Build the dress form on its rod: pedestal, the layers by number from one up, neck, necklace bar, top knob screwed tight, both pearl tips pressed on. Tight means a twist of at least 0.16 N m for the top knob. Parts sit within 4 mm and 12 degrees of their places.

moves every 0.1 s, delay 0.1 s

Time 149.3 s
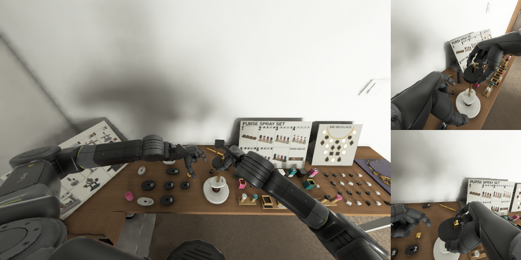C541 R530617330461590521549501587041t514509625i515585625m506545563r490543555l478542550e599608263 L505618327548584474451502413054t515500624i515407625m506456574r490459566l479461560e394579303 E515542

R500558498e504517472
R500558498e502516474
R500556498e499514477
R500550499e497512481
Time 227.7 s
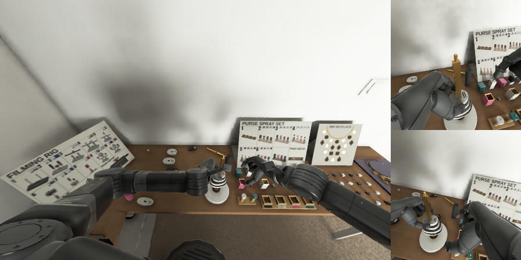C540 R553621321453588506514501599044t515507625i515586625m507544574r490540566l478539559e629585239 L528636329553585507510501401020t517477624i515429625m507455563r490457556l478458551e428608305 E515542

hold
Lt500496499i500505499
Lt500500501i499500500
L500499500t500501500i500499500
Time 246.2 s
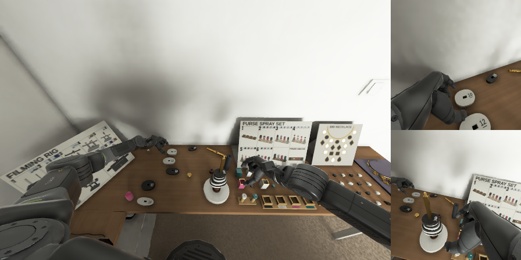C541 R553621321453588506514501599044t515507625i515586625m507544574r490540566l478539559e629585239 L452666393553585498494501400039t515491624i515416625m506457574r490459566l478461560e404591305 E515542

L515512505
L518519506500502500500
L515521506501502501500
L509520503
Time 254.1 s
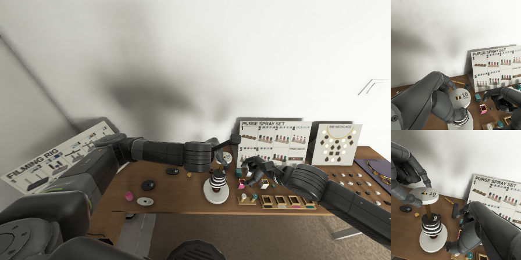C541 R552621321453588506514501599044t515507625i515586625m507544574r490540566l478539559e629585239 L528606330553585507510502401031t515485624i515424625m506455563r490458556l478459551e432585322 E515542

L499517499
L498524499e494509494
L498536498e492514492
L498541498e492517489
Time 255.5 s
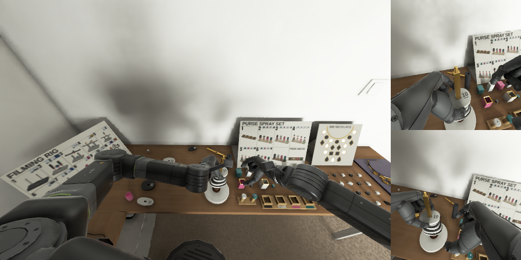C540 R553621321453588506514501599044t515507625i515586625m507544574r490540566l478539559e629585239 L528631330553585507510502401031t516485624i515423625m506455563r490457556l478459551e428596316 E515542

Lr500501500
Lt499502500i500499500
Lt499502500i500498500
Lt499506500i500494500m500501502r500500502l500501501
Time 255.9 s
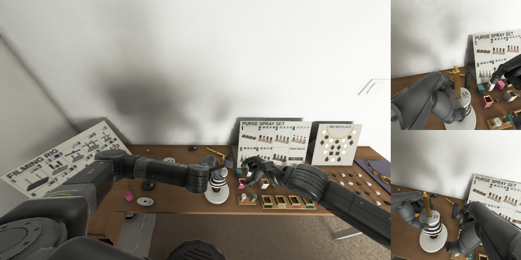C541 R552621321453588506514501599044t515507625i515586625m507544574r490540566l478539559e629585239 L528631329553585507510502401035t516488624i515421625m506455563r490458556l478459551e428596315 E515542

Lt499506500i500492500m500501505r500501504l501502503
Lm500500506l500502505
Lt500502500m500500506r500501506
Lm500500505
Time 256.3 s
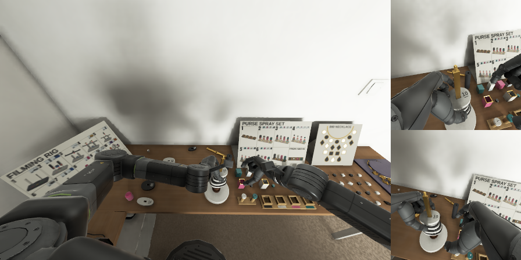C540 R552621321453588506514501599044t515507625i515586625m507544574r490540566l478539559e629585239 L528631329553585507510502401044t515493624i515413625m506455569r490460561l478461555e428596315 E515542

L499498499m500501505r500500504l501500502
L497496499r500500502
L490489499r500500502l500500502
L479483498l500500502
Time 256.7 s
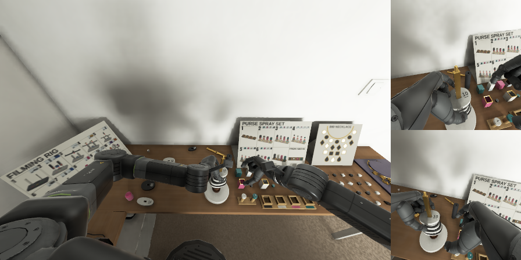C541 R552621321453588506514501599044t515507625i515586625m507544574r490540566l478539559e629585239 L526629329553585507510502401044t515494624i515413625m506456574r490460566l479461558e427595315 E515542

L464483498e465484496
L452490497500501500500e451481489
L445501498l500500501e442480480
L444511498
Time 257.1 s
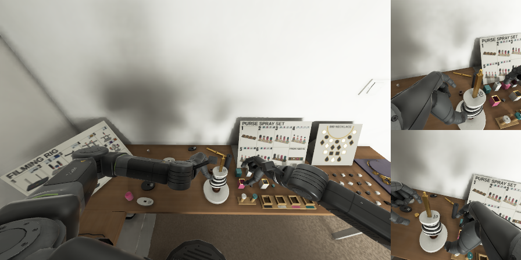C541 R552621321453588506514501599044t515507625i515586625m507544574r490540566l478539559e629585239 L510626329553585507510502400044t515494624i515413625m506456574r490460566l479461559e410589311 E515542

L444518499500501500500
L446521499500502500500
L446523499
L446525500500501500500
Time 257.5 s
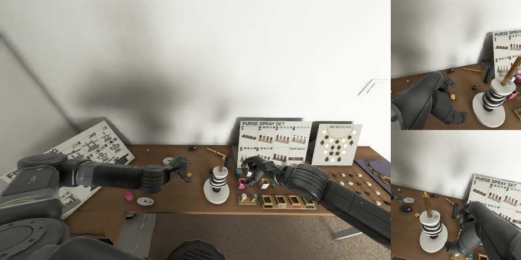C540 R553621321453588506514501599044t515507625i515586625m507544574r490540566l478539559e629585239 L489634329553585506508502400044t515494624i515413625m506456574r490460566l478461560e389581297 E515542

L447526500500501500500
L449526500
L450526501500501500500
L450527503500501500500
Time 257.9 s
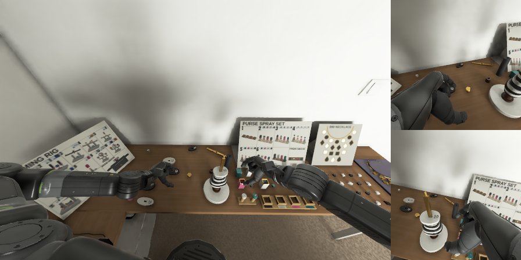C540 R553621321453588506514501599044t515507625i515586625m507544574r490540566l478539559e629585239 L466646329553585505506502400044t515494624i515413625m506456574r490460566l478461560e377571284 E515542

L450527504500501500500
L451527504500501500500
L450527503500501500500
L452525502500501500500
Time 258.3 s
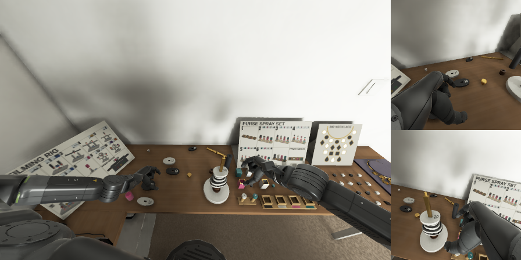C540 R553621321453588506514501599044t515507625i515586625m507544574r490540566l478539559e629585239 L448656331553585504505502400044t515494624i515413625m506456574r490460566l478461560e373565277 E515542

L466517501500501501500
L482509500
L492504501
L493503501500500500500
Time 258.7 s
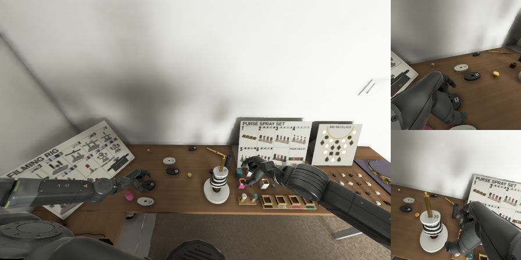C540 R553621321453588506514501599044t515507625i515586625m507544574r490540566l478539559e629585239 L438661331553585504504502400044t515494624i515413625m506456574r490460566l478461560e372563276 E515542

L492503501
L492503501
L493503501
L493503501
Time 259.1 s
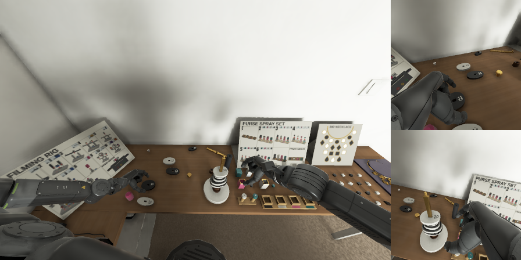C540 R553621321453588506514501599044t515507625i515586625m507544574r490540566l478539559e629585239 L435663331553585503504502400044t515494624i515413625m506456574r490460566l478461560e372563275 E515542

L493503501500501500500e498503493
L494503501e498509489
L494504499e497510485
L490504500e497512482
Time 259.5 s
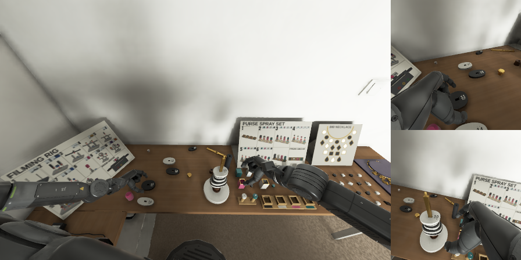C540 R553621321453588506514501599044t515507625i515586625m507544574r490540566l478539559e629585239 L432664332553585503503501400044t515494624i515413625m506456574r490460566l478461560e372566272 E515542

L485504502e497513478
L484505502e498518474
L487504502e499514479
L493501501
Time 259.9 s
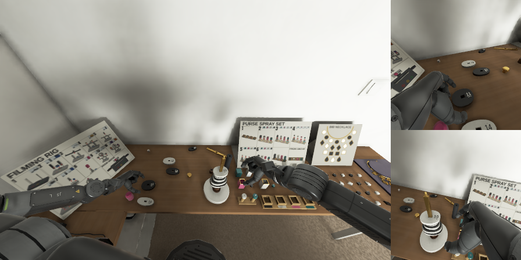C540 R553621321453588506514501599044t515507625i515586625m507544574r490540566l478539559e630585239 L427667332553585503503501400044t515494624i515413625m506456574r490460566l478461560e371572263 E515542

hold
hold
hold
hold
hold
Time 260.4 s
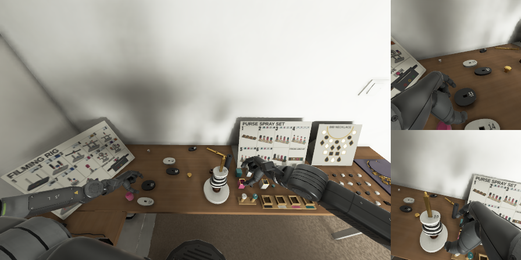C540 R553621321453588506514501599044t515507625i515586625m507544574r490540566l478539559e629585239 L426666332553585503503502400044t515494624i515413625m506456574r490460566l478461560e371572262 E515542

hold
hold
L502499501
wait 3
L508506504500502500500
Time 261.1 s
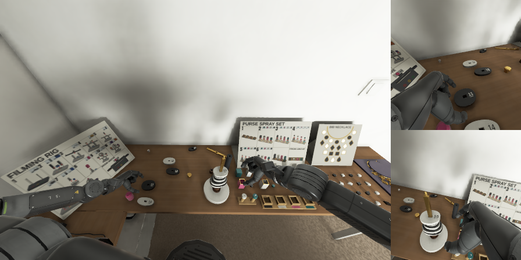C540 R553621321453588506514501599044t515507625i515586625m507544574r490540566l478539559e629585239 L427666333553585503503502400044t515494624i515413625m506456574r490460566l478461560e371572263 E515542

L515513509500504500500
L519519512500504500500
L516522511500504500500
L510522506
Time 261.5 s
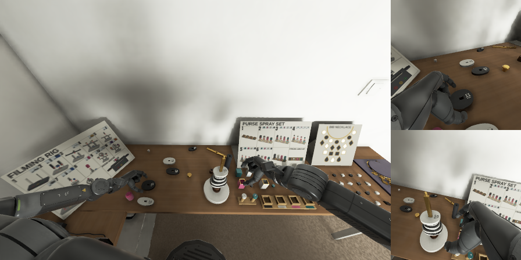C540 R553621321453588506514501599044t515507625i515586625m507544574r490540566l478539559e629585239 L432673337553585500498502400044t515494624i515413625m506456574r490460566l478461560e374581267 E515542

L504518501
L501510500
hold
hold
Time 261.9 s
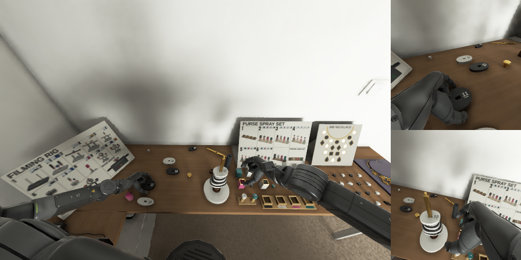C540 R553621321453588506514501599044t515507625i515586625m507544574r490540566l478539559e629585239 L433678337553585500497502400044t516494624i515413625m506456574r490460566l478461560e377587266 E515542

hold
Lt499497500i500503500
Lt499495500i500505500
hold
Lt499495500i500505500
Lt499495500i500505500
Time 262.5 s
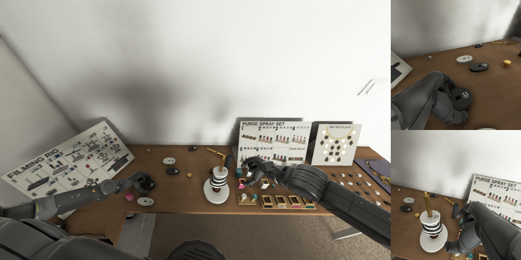C540 R553621321453588506514501599044t515507625i515586625m507544574r490540566l478539559e629585239 L433678337553585500497502400039t517491624i515417625m506456574r490460566l478461560e376587266 E515542

Li500505500
Lt498496500i499505500
Lt498496500i499505500
L501498499t499500500i500501500
L503487500t500492499i501508499m500500499r500500499l501500499
L508473501t500484499i501515498m500500497r500500497l501500497
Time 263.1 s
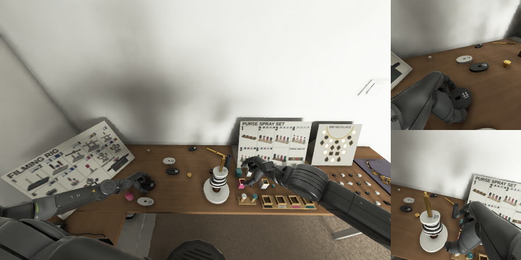C540 R553621321453588506514501599044t515507625i515586625m507544574r490540566l478539559e629585239 L434675337553585500497502400035t516489624i515421625m506456573r490460566l479461559e376585267 E515542

L515459502500499500500t501479498i502520497e491454526
L521453499500498500500m500500497r500500497l501500497e493455520
L529452497500498501500t501478497i502522496m500500497r500500497l501500497
L534454497500498500500m500500497r500500497
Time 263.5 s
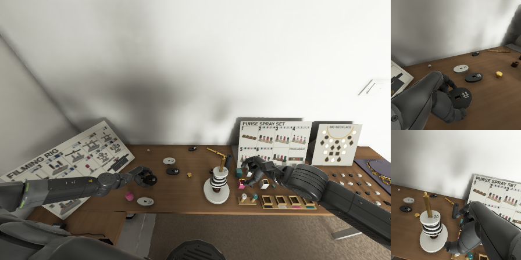C540 R553621321453588506514501599044t515507625i515586625m507544574r490540566l478539559e629585239 L441660337553585501499502400034t515488625i515421625m506456570r490460562l480461556e373568275 E515542

L539457497499498500500t502478497m500500497r500500497l500500498
L541459498499498500500m500500497r500500497l500500498
L544459498500498500500
L544460499500498500500m500500497r499499498l500499498
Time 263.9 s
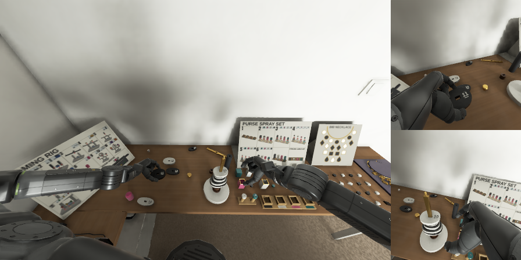C540 R553621321453588506514501599044t515507625i515586625m507544574r490540566l478539559e629585239 L459641336553585503502502400034t516488625i514421625m506456566r491460558l479461553e374565278 E515542

L546461498
L547463498500499500500
L548465497500498499500m500499498r500499499l500499499
L548465499500498499500
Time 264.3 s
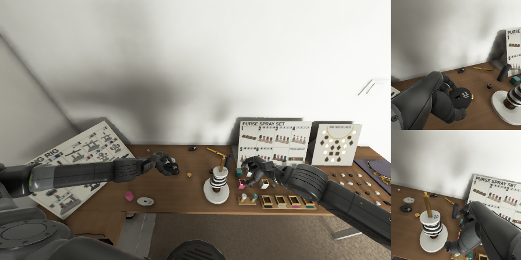C540 R553621321453588506514501599044t515507625i515586625m507544574r490540566l478539559e629585239 L478627335553585504505502400034t516488625i514421625m506456563r490459557l479459551e379573286 E515542

L547466499500498500500
L548465499500498500500r500498499l500499500e539526540
L548465498500498500500e547521543
L548464498500498500500
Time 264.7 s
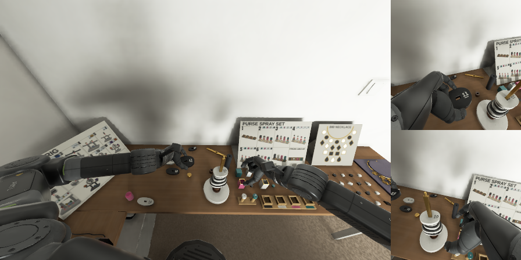C540 R553621321453588506514501599044t515507625i515586625m507544574r490540566l478539559e629585239 L497613335553585505507502400034t516488625i514421625m506455562r490457556l478458551e393583301 E515542

L547464498500498500500
L544465498500498500500
L536470498500498500500e548494532
L527476499e536489524
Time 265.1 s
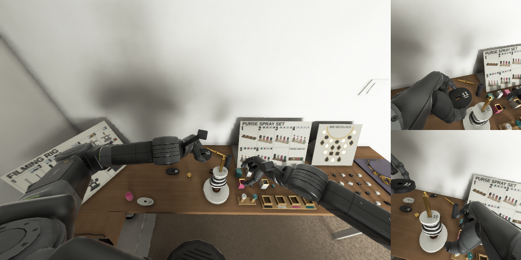C541 R552621321453588506514501599044t515507625i515586625m507544574r490540566l478539559e629585239 L511602334553585506510501400034t516488625i514421625m506455562r490457556l478458551e414586315 E515542

L514486500e520491513
L504494499
L499498499
hold
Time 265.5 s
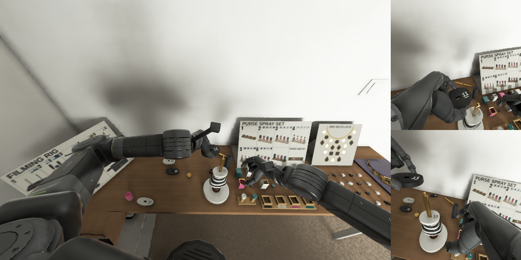C541 R552621321453588506514501599044t515507625i515586625m507544574r490540566l478539559e629585239 L515598334552585507510501401034t516488625i514421625m506455562r490457556l478458551e419583319 E515542

hold
hold
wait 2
L498499499
hold
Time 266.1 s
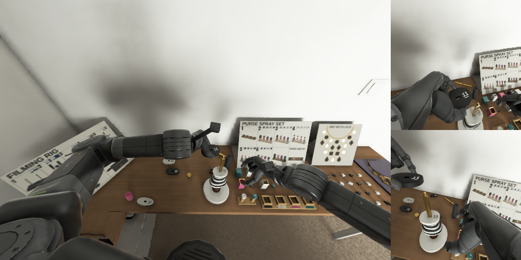C541 R553621321453588506514501599044t515507625i515586625m507544574r490540566l478539559e629585239 L515599334553585507510501401034t516488625i514421625m506455562r490457556l478458551e419583319 E515542

L498499499
hold
hold
hold
L509498496
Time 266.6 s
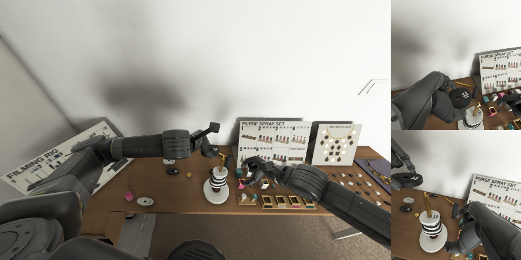C541 R553621321453588506514501599044t515507625i515586625m507544574r490540566l478539559e629585239 L515599334553585507510501401034t516488625i514421625m506455562r490457556l478458551e419583319 E515542

L519498492500502500500
L527498490500503500500
L528500490500503500500
L523501492500502500500
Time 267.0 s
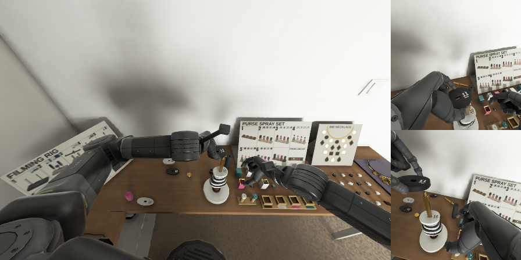C541 R553621321453588506514501599044t515507625i515586625m507544574r490540566l478539559e629585239 L524598331553585505507501400034t516488625i514421625m506455562r490457556l478458551e429585321 E515542

L516503494501502500500
L507505497
L502508498e500502499
L499508498
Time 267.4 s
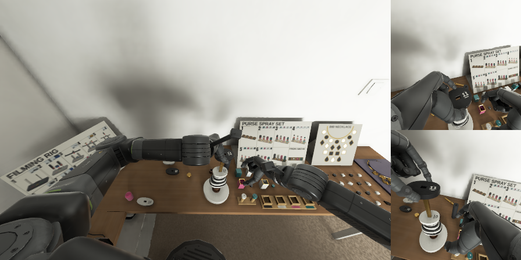C541 R552621321453588506514501599044t515507625i515586625m507544574r490540566l478539559e629585239 L529601330553585505506502400034t516488625i514421625m506455562r490457556l478458551e433587322 E515542

L498507499
hold
L499501499
hold
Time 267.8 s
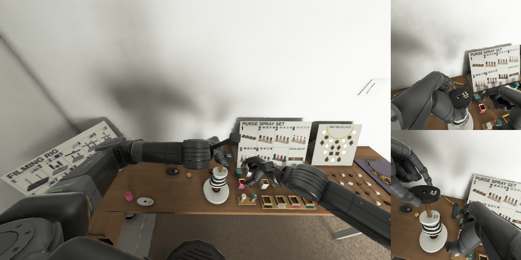C541 R552622321453588506514501599044t515507625i515586625m507544574r490540566l478539559e629585239 L529603330553585505506502400034t516488625i514421625m506455562r490457556l478458551e432587321 E515542

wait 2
L499499499t501478496
L499500498
L499502498
L499504499
L499507499
L499511498
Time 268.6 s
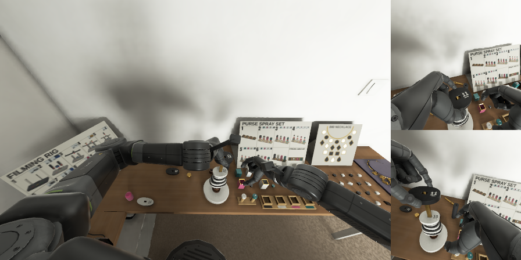C541 R552622321453588506514501599044t515507625i515586625m507544574r490540566l478539559e629585239 L529605330553585505506502400034t516487624i514421625m506455562r490457556l478458551e432588321 E515542

L500522498
L500533498e493514491
L499543498e490517488
L498544498e490518486
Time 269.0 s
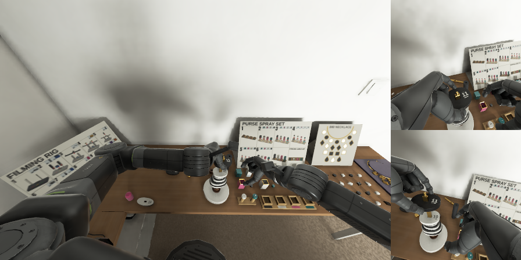C541 R553621321453588506514501599044t515507625i515586625m507544574r490540566l478539559e629585239 L529617329553585505506502400034t516487624i514421625m506455562r490457556l478458551e430593317 E515542

L498537499e492515488
L498524499
L499511499
hold
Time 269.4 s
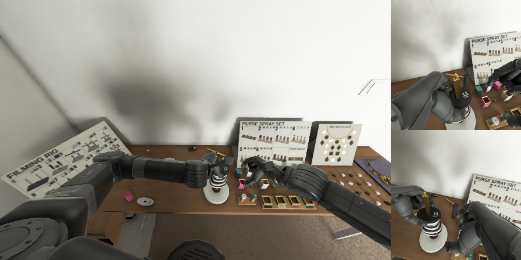C541 R552621321453588506514501599044t515507625i515586625m507544574r490540566l478539559e629585239 L528628329553585505506502400034t516487624i514421625m506455562r490457556l478458551e427598314 E515542

hold
hold
Lt500489499i502511499
Lt499500500i500500501
Lt500501500i500499500
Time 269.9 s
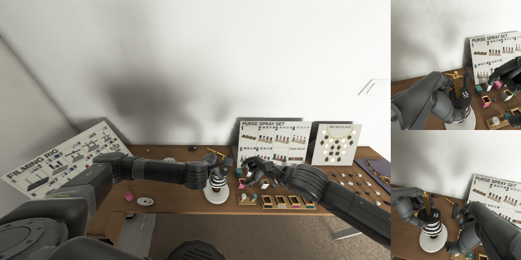C540 R553621321453588506514501599044t515507625i515586625m507544574r490540566l478539559e629585239 L528628329553585505506502400036t516488624i515419626m506455562r490457556l478458551e427598314 E515542

Lt500502500i499499500
Lt500502500i500499499
Lt500503500i500498500
Lt499507500i500492500m500501504r500502503l501502502
Li500493500m500501506r500503504l501502503
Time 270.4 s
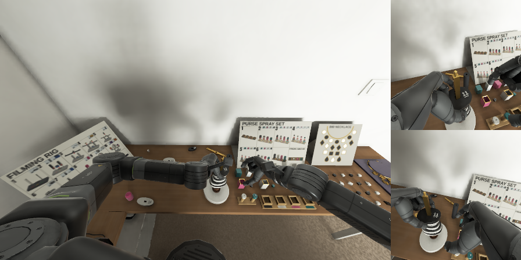C541 R552621321453588506514501599044t515507625i515586625m507544574r490540566l478539559e629585239 L528628329553585505506502400044t515494624i514413626m506456565r490458558l479459552e427598314 E515542

Lt499504500m500500507r500502506l500502506
Lt500501500m500500506
Lm500500505r500500502l500501503
Lm500500504r500500502l501500502
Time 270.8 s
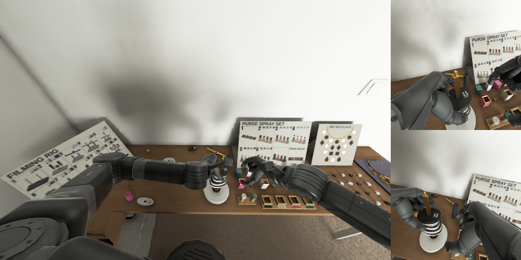C540 R552621321453588506514501599044t515507625i515586625m507544574r490540566l478539559e629585239 L528628329553585505506502400048t515496624i514411625m506456572r490460563l478461557e427598314 E515542

L494494499r500500502
L484485499r500500502l500500502
L472477503r500500502
L462472511l500500501e462475499
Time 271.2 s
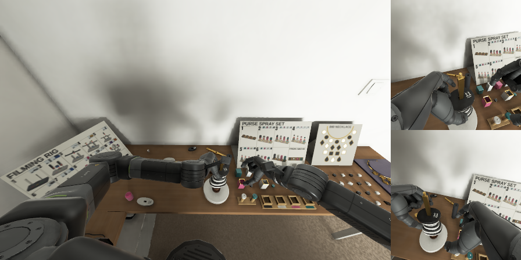C540 R552621321453588506514501599044t515507625i515586625m507544574r490540566l478539559e629585239 L521622330553585505506502400048t515496624i515411625m506456574r490460565l478461560e422595314 E515542

L459470522
L461469531500501500500
L465470538
L466472542499501500500
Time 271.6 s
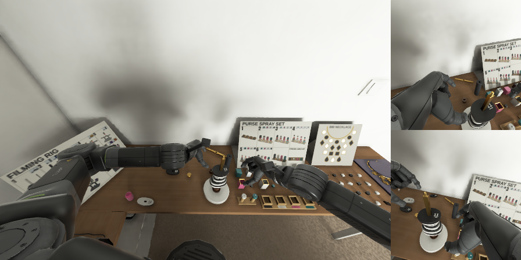C540 R553621321453588506514501599044t515507625i515586625m507544574r490540566l478539559e629585239 L508612341553585504505502400048t515496624i515411625m506456574r490460566l479461560e407583312 E515542

L465475543
L462477544500501500500e471472488
L461481543e475475488
L459486544501501500500
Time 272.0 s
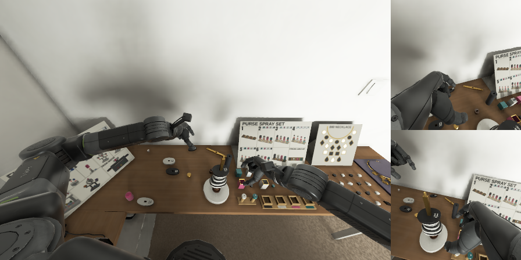C541 R553621321453588506514501599044t515507625i515586625m507544574r490540566l478539559e629585239 L492603361553585503503501400048t515496624i515411625m506456574r490460566l479461560e396572308 E515541

L459493544
L458499543500501500500
L458510540
L458521536500501500500
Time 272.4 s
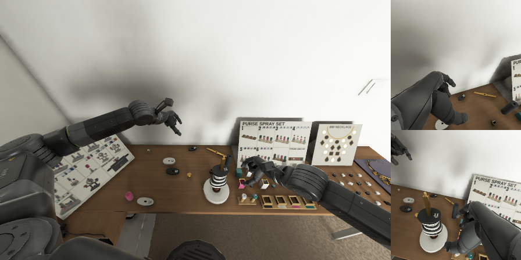C541 R553621321453588506514501599044t515507625i515586625m507544574r490540566l478539559e629585239 L475604378553585502502501400048t515496624i515411625m506456574r490460566l479461560e390569304 E515542

L460531530
L462539525501501500500
L467545518
L471551513e500510496
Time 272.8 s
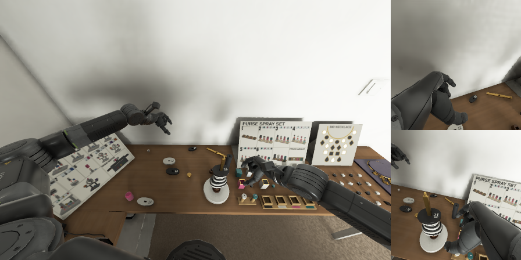C541 R553621321453588506514501599044t515507625i515586625m507544574r490540566l478539559e629585239 L462618387553585501500501400048t515496624i515411625m506456574r490460566l479461560e389572301 E515542

L476553506500501500500
L480554500
L483556492
L486556486501501500500
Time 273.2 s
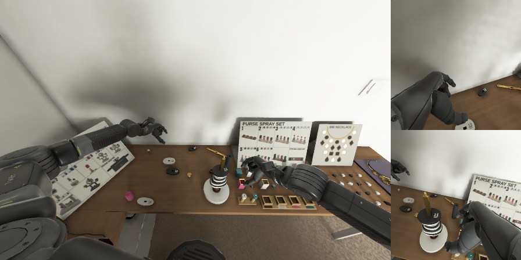C541 R553621321453588506514501599044t515507625i515586625m507544574r490540566l478539559e629585239 L454640388553585500499501400048t515496624i515411625m506456574r490460566l479461560e390577300 E515542

L489555480
L493551475
L496543473500501500500
L497532474
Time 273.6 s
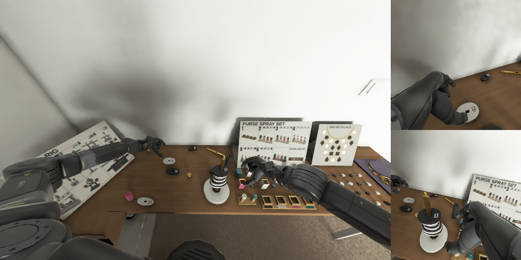C541 R553621321453588506514501599044t515507625i515586625m507544574r490540566l478539559e629585239 L450661379553585500498502400048t515496624i515411625m506456574r490460566l479461560e390584296 E515542

L498519481
L500508490e499499499
hold
hold
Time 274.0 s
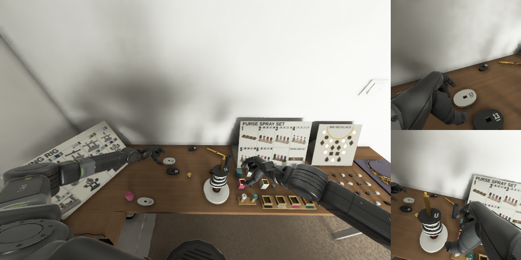C540 R553621321453588506514501599044t515507625i515586625m507544574r490540566l478539559e629585239 L450666374553585500497502400048t515496624i515411625m506456574r490460566l479461560e390585295 E515542

hold
hold
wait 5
L509505503t500495500i501505500
L517513506500499500500
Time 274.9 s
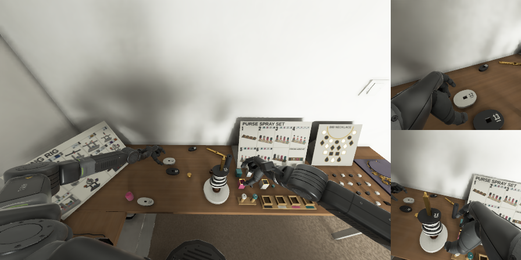C540 R553621321453588506514501599044t515507625i515586625m507544574r490540566l478539559e629585239 L452668375553585500497501400044t515494624i515413625m506456574r490460566l479461560e390586295 E515542

L520520506i500505500
L515522505t500498500i500503500
L509521502t500491500i500510500m500500498r500500498l500500498
L503517501t500499500i500502500m500501500r500500501l501500500
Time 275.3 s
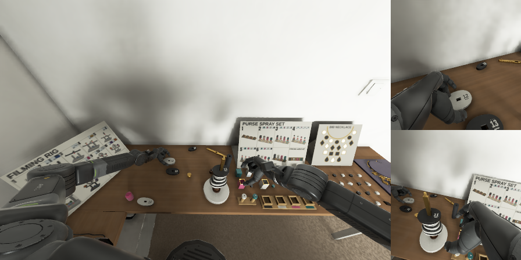C541 R553622321453588506514501599044t515507625i515586625m507544574r490540566l478539559e629585239 L457676377553585500498501400034t515487625i515421625m506456573r490460565l479461559e397593298 E515542

L500510500i500497500m500500501r500500501
L499504499l500500501
L500500499
hold
